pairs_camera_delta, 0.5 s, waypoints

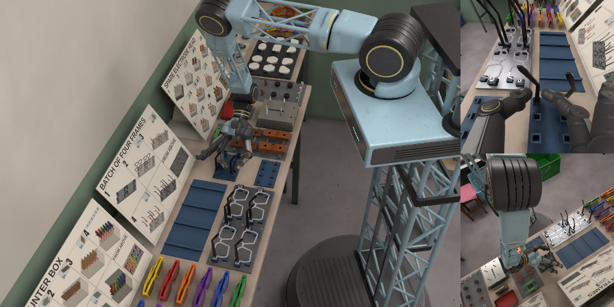R 5 42 1826, -18 98 -9, -95 -15 25, 16, tips 0 -21 175, 30 121 160, 0 18 178, -30 125 157. Camera 1390, -7 -70 -71

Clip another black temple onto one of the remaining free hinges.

grip=-16 thumb thumb_x=+0 thumb_y=+8 thumb_z=+0 index index_x=+0 index_y=+4 index_z=-4 middle middle_x=+0 middle_y=-10 middle_z=+0 ring ring_x=+0 ring_y=+0 ring_z=+1
